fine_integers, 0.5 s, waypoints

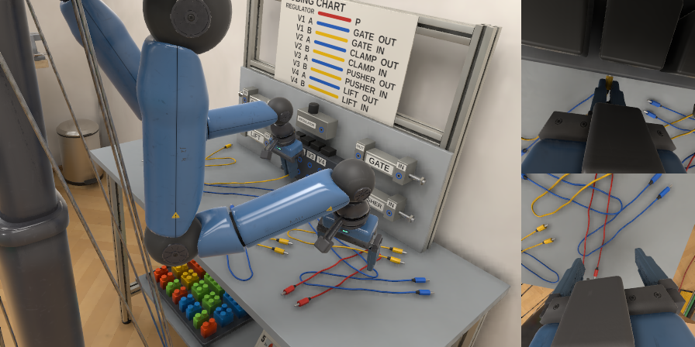R 402 -319 130, 32 12 -94, 35 -94 0, 94. L 629 88 70, 34 0 -94, 0 -100 0, 11. Base. Camera -241 -741 702, 59 65 -48, 77 -64 8
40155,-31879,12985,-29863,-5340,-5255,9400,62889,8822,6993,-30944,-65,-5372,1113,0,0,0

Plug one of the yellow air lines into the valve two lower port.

40159,-31886,12975,-29862,-5340,-5253,9400,64201,8736,6978,-30951,-49,-5406,15,-3,1,-2
